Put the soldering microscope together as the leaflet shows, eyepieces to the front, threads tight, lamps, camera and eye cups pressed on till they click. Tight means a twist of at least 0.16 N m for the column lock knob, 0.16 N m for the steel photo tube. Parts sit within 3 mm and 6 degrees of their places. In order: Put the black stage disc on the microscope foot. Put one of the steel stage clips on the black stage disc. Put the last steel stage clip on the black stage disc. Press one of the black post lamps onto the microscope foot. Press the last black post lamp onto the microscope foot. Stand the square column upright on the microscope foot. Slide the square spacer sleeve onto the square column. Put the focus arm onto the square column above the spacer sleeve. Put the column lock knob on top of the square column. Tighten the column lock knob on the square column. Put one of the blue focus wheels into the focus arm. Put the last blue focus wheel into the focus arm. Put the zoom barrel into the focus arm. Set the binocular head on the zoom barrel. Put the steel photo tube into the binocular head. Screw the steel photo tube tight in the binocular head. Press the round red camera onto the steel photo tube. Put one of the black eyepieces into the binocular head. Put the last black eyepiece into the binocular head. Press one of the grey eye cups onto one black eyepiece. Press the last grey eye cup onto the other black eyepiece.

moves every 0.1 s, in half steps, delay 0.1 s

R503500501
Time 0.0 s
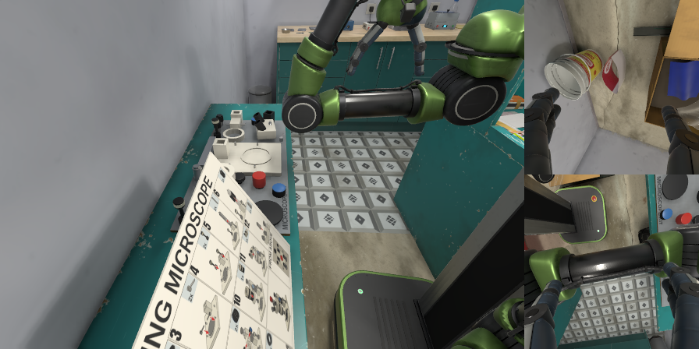C538 R569542399500600500402500517126t500425646i512574647m488574647e525567405 L540688244461588472592533477126t500575645i512426647m488426647e624646297

R504498502498502501500 L503498501500502500500
R506498506497506502500 L506494501501506497500
R510496513490514506500 L508488502501516494500
R515496521485522509500 L511480503504526491500
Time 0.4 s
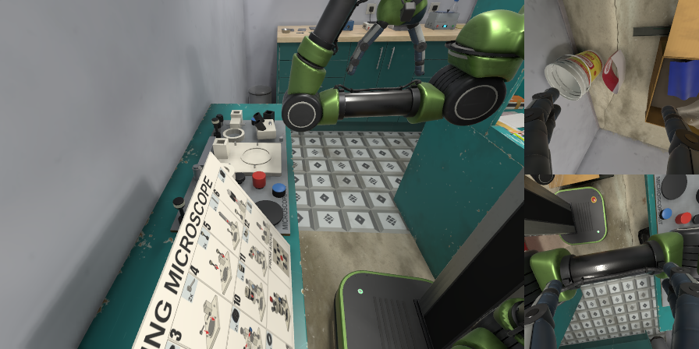C538 R569542399500600499402500519126t500425646i512574647m488574647e525567406 L540688244461588473591533476126t500575645i512426647m488426647e624646297

R521496530478530514500 L512474504504536488500
R523496533474536516500 L512470509502542485500
R520500532472538515500 L512468512501546483500
R514504531469538514500 L510466513500548481500
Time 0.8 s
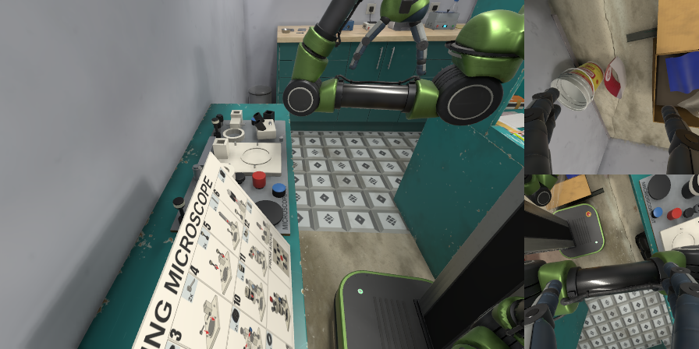C538 R572541403492599488406496535126t500425646i512574647m488574647e528565424 L542684245463591482587527459126t500575645i512426647m488426647e624646298

R506512529466536514500 L510466513497548480500
R501518528463534513500 L508466516496548482500
R495524526461532512500 L507468519495546480500
R490528522458528512500 L505470523493546481500
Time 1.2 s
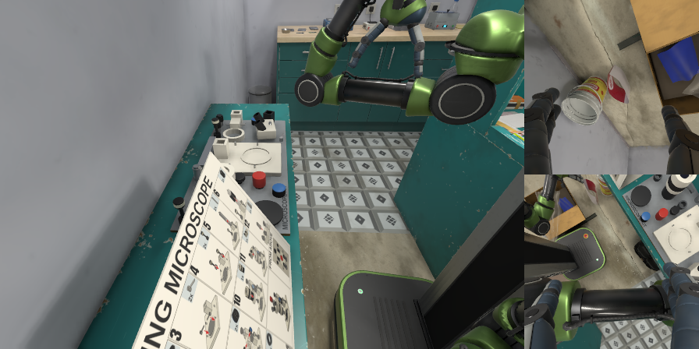C538 R572543407481594473415498553126t500425646i512574647m488574647e541569448 L543679248469594490576518437126t500575645i512426647m488426647e624646297

R484532519455524511500 L502472527493546481500
R479536515453520508500 L501474528493548481500
R476540510452516506500 L500476531493548481500
R473542505449512505500 L499478533492548484500
